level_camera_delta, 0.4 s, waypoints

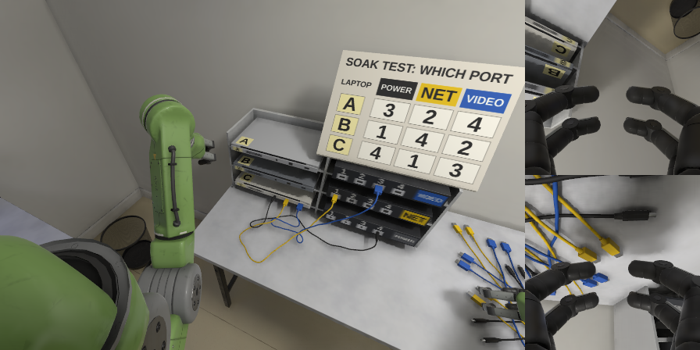R 604 632 234, 1 84 55, -100 0 2, 30, tips 18 -23 131, 18 23 131, -18 23 131, -18 -23 131. L -199 398 526, -11 79 60, -98 0 -18, 25, tips 19 20 130, 18 -21 130, -18 -20 130, -18 20 131. Base. Head 25 41. Camera 1498, 0 66 75, 100 0 0

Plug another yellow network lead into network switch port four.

R505546529537499499501t500500500i500500500m500500500r500499500 L500500500500500500501t500500501i500500500m500500501r500500500 B500500500
